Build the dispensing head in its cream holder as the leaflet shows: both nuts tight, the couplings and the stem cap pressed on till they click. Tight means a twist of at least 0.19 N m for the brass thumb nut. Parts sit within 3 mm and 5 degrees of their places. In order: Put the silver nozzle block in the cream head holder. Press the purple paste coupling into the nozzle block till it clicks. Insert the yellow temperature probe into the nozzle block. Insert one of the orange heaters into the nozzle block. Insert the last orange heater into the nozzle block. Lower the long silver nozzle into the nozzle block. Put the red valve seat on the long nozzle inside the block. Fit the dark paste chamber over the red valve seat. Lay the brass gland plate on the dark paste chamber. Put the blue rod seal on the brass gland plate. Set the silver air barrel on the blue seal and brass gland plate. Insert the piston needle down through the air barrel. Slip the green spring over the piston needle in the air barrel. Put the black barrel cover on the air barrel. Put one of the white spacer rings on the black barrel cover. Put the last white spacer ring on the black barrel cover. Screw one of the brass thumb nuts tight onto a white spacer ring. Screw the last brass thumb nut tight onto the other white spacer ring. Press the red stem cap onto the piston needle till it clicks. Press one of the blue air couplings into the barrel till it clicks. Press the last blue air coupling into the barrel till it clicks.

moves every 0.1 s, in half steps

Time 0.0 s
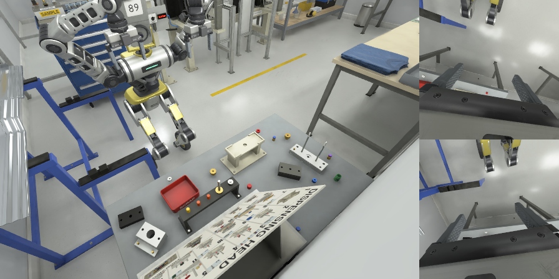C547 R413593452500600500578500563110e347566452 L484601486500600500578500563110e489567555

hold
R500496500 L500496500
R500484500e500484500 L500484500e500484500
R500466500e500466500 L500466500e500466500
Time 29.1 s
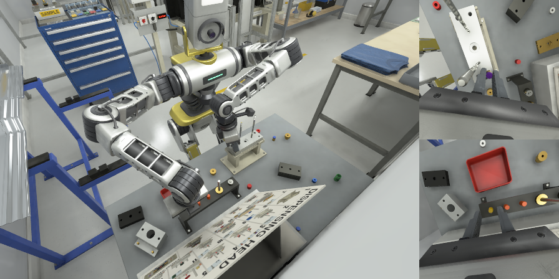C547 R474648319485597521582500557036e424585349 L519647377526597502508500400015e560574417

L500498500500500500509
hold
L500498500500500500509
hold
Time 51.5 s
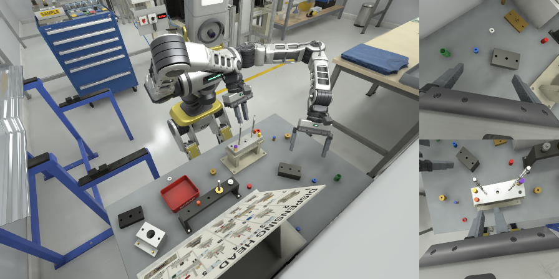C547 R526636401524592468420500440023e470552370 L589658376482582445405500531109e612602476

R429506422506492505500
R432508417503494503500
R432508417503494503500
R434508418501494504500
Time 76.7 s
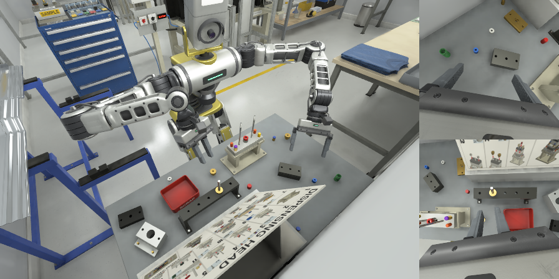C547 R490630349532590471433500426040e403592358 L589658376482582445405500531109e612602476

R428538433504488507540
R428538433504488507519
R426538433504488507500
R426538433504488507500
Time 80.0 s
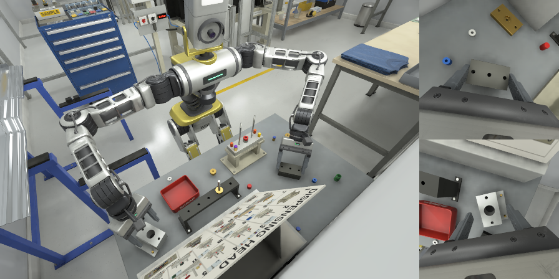C547 R444661305523597489455500411074e389604370 L572670365483582445405500530084e608605459

L496424499500486500500
L485404505500476500500e499448504
L472396511500468500500e496444499
L459402515500466500500e491446490
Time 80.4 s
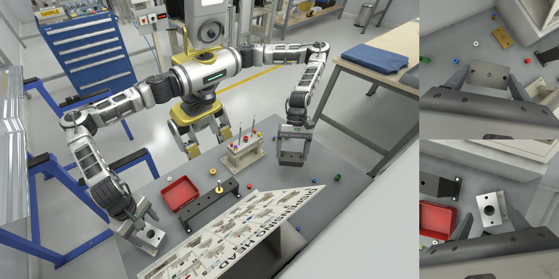C547 R444661305523597489455500411074e389604370 L569653366492582444401500515084e608596459

L449414518500464500500e482446476
L442422521500462500500e477446467
L436426524500462500500e468442460
L436428524500462500500e461438456
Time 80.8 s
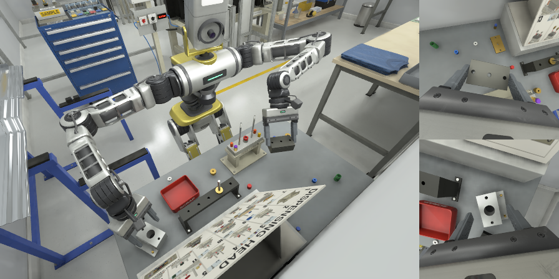C547 R444661305523597488455500411074e389604370 L556634371509582444401500484084e603584453

L436430524500462500500e452436454
L436430524500462500500e444434455
L437428526500462500500e438434457
L439430526500462500500e433436462
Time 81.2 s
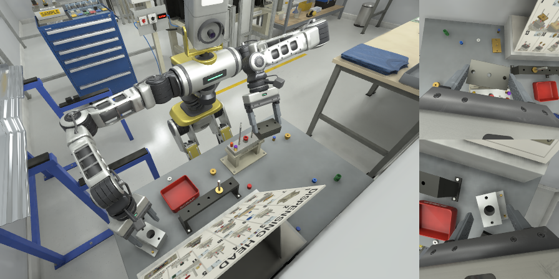C547 R444661305523597488455500411074e389604370 L542619376525582448410500457084e592570443

L448440523500468500500e436446472
L461456517500476500500e452462482
L478474509498486501500e472478490
L490490503e489490497
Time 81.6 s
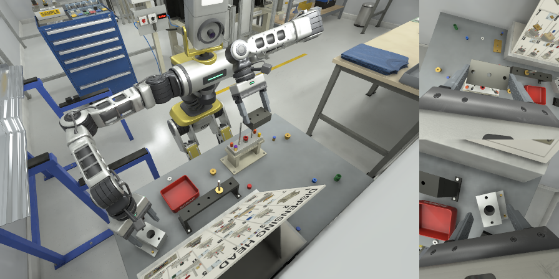C547 R444661305523597488455500411074e389604370 L535611379532582452417500444084e581562439

hold
hold
L493500511
L486502521
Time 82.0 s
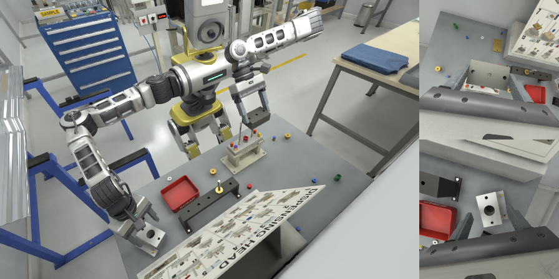C547 R444661305523597489455500411074e389604370 L534611380532582452417500444084e581561439

L481502527
L482504529
L483506526
L485506519
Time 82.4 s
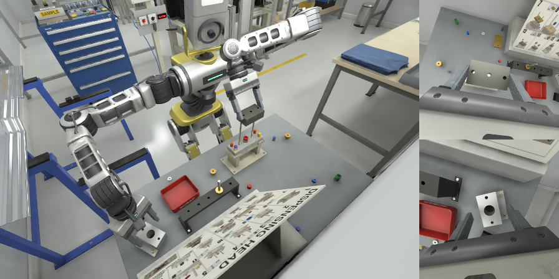C547 R444661305523597489455500411074e389604370 L531612385532582452417500444084e580560439

L491506511
L495506506
L499508503
L501508502
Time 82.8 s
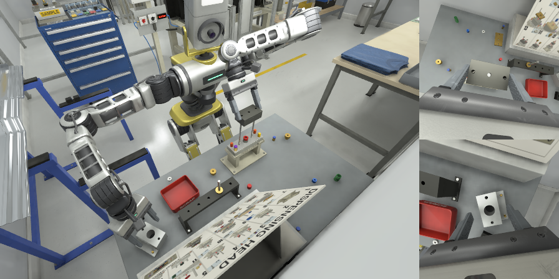C547 R444661305523597488455500411074e389604370 L530614387532582452417500444084e579560438

L500510500
L500512500
hold
L498502501
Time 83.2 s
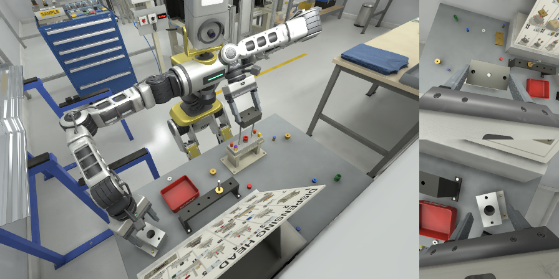C547 R444661305523597488455500411074e389604370 L530616387532582452417500444084e579561437

hold
hold
L501512502
L503526501
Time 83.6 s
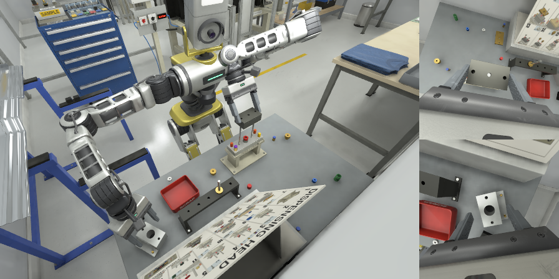C547 R444661305523597488455500411074e389604370 L530618387532582452417500444084e579561437

L500524500
L500514500
L500506500
hold
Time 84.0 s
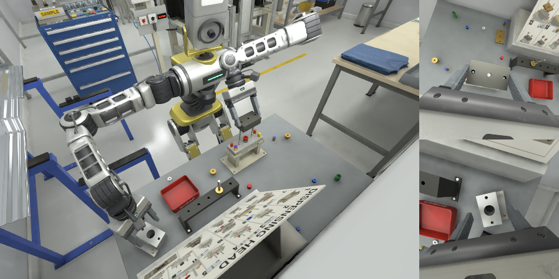C547 R444661305523597488455500411074e389604370 L530622387532582452417500444084e579563435

hold
hold
L501518502
L501540502
L500558500
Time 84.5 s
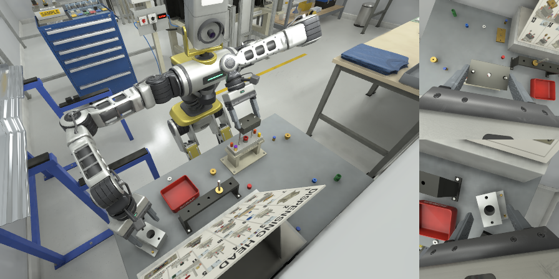C547 R444661305523597488455500411074e389604370 L530626387532582452417500444084e579564434

L498568501
L498570501
L500564500e493526477
L501548502e495518485
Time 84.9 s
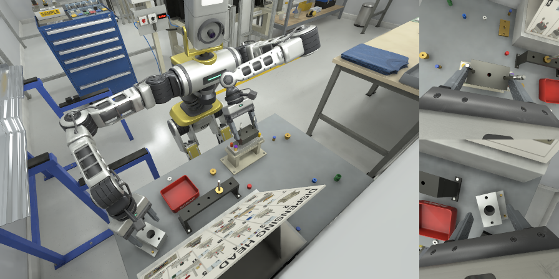C547 R444661305523597489455500411074e389604370 L530640387532582452417500444084e578571428

L501530502e497512490
L498514501e498506494
Le499500498
hold
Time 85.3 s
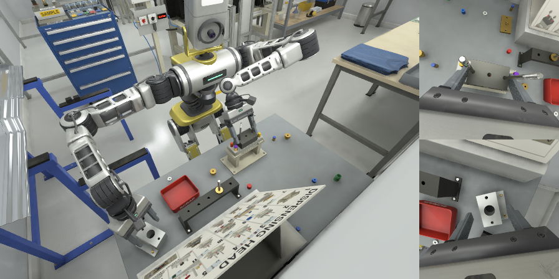C547 R444661305523597488455500411074e389604370 L530645387532582452417500444084e577572427

hold
L500500500500502500510
L500500500500502500505
hold
hold
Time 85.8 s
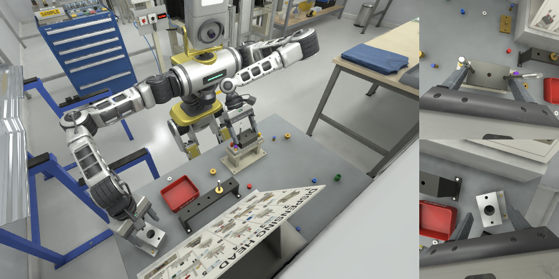C547 R444661305523597488455500411074e389604370 L530645387532582452417500445089e577572427

L500490500
L500470500
L501444496500508500500
L503420489500520500500
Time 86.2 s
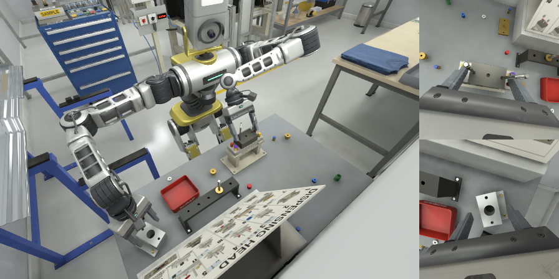C547 R444661305523597489455500411074e389604370 L530640387532582452416500445089e579570430

L507418477498530501500
L513434462496534499500
L518458450496536499500
L521478441497538499500e538520528
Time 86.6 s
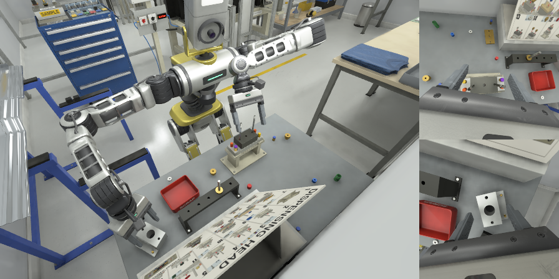C547 R444661305523597488455500411074e389604370 L532624380519581444405500468089e587568439

L524494436497540499500e536528520
L524506436496540499500
L524518438496538499500
L524526438496538499500
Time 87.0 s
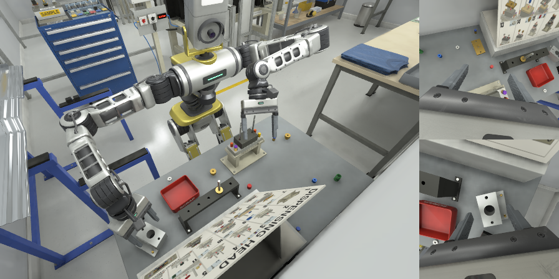C547 R444661305523597488455500411074e389604370 L537625366502579439400500496089e594576442

L524536438496538501500
L523546440496538501500
L523554440496538501500
L522558443496540499500
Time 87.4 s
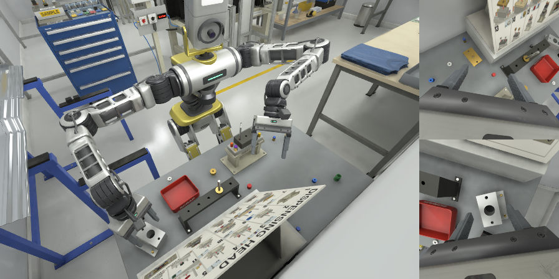C547 R444661305523597488455500411074e389604370 L543634353484578439403499524089e598587441

L522562443496540499519
L522562443496538501500
L522562443496538501500
L522562443496538501500
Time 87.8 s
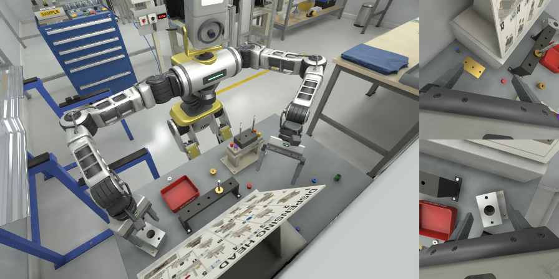C547 R444661305523597488455500411074e389604370 L547646342469577444412499548108e597601436

L522564445496538501500
L523568447498540501500
L520570456498536501500
L513568469496530501500
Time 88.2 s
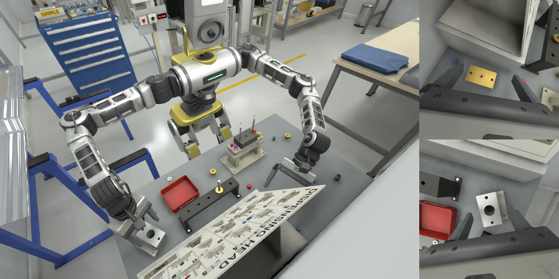C547 R444661305523597488455500411074e389604370 L552660331453575454429499571108e586616426

L507552483496520501500
L504526492
L504506499499502498500
hold
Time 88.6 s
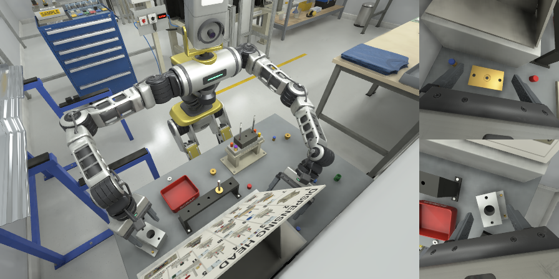C547 R444661305523597488455500411074e389604370 L553669328447574459438499579108e579620422

L502500499
hold
L500506500
L501520502
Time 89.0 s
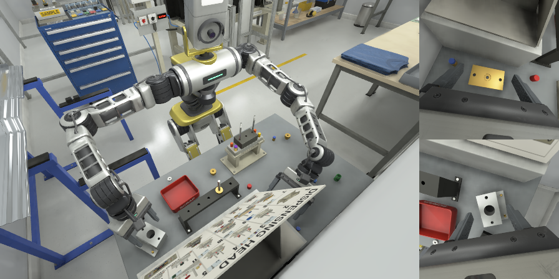C547 R444661305523597488455500411074e389604370 L553670328447574459438500579108e579620422

L501530502
L501528502
L500520500
L500510500
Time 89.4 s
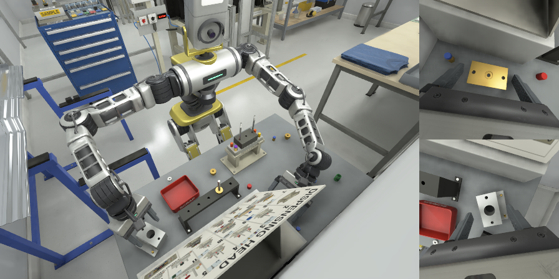C547 R444661305523597488455500411074e389604370 L554675328447574459438500579108e578623422

hold
hold
hold
L500500500500498500460
L500500500500498500460
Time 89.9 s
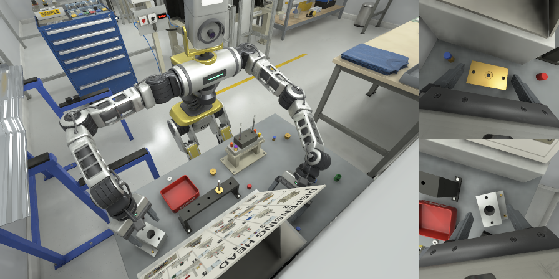C547 R444661305523597488455500411074e389604370 L553675328448574459438500578106e578623422

L500500500500500500460
L500500500500500500460
L500500500500500500490
L500500500500500500490
L500486500500500500490
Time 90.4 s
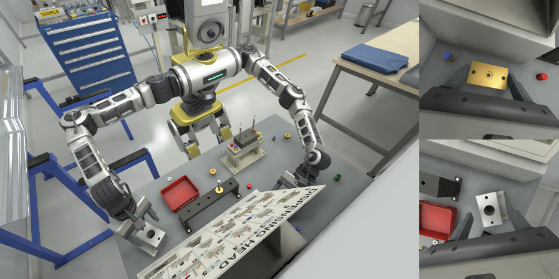C547 R444661305523597488455500411074e389604370 L553675328448575459438500578084e578623422

L501460502
L501426504498494501500
L500404513498484501500
L501398523500476500500
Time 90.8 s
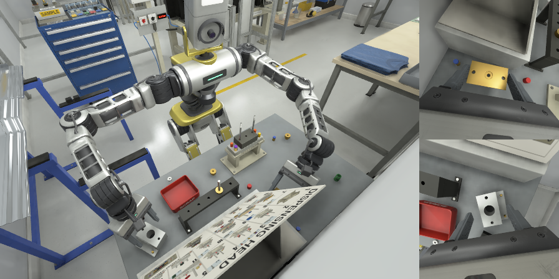C547 R444661305523597489455500411074e389604370 L553659330451574454432500573084e585616426

L499402530500470500500
L496414535501464502500
L491426538501464502500
L487438540501464502500e526426536
